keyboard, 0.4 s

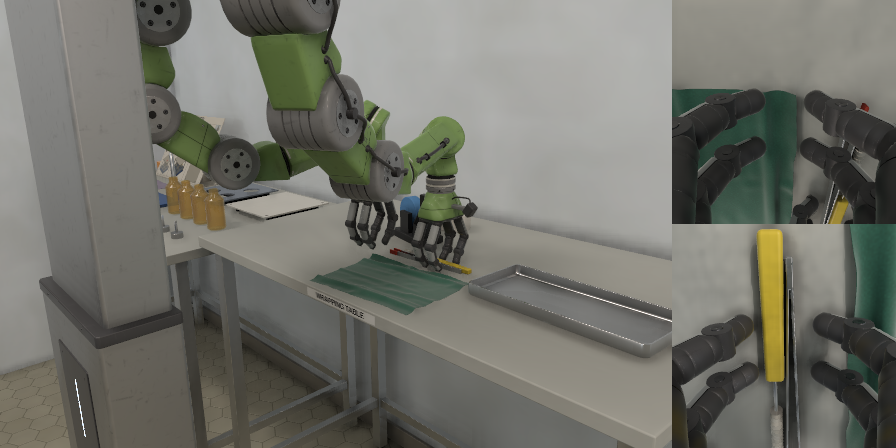R 202 426 1212, 0 100 0, -78 0 -62, 38, tips 18 -27 147, 18 27 147, -18 27 146, -18 -27 147. L 64 393 1274, 0 100 0, 73 0 68, 24, tips 18 20 147, 18 -20 147, -18 -20 147, -18 20 147. Base. Camera 1321, -1 27 96, 100 4 0

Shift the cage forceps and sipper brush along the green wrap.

R> x8 thumb 0 5 0 index 0 -4 0 middle 0 -4 0 ring 0 5 0
